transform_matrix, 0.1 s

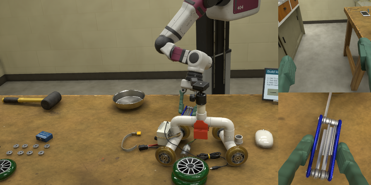R 281 -536 50, 19 -46 -87, -86 -51 8, 36. L 436 475 228, 71 -68 -21, -64 -74 21, 100. Camera 1127 -1279 669, -77 48 -42, 56 82 -9
right matrix: 0.480 -0.855 0.194 0.281 -0.727 -0.512 -0.458 -0.536 0.491 0.079 -0.868 0.050; gripper: 0.036
left matrix: 0.298 -0.643 0.705 0.436 0.008 -0.737 -0.676 0.475 0.954 0.207 -0.215 0.228; gripper: 0.100

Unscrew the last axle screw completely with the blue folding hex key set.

right matrix: 0.492 -0.855 0.164 0.282 -0.722 -0.506 -0.472 -0.536 0.486 0.114 -0.866 0.052; gripper: 0.000
left matrix: 0.298 -0.644 0.705 0.436 0.007 -0.737 -0.676 0.475 0.955 0.207 -0.215 0.228
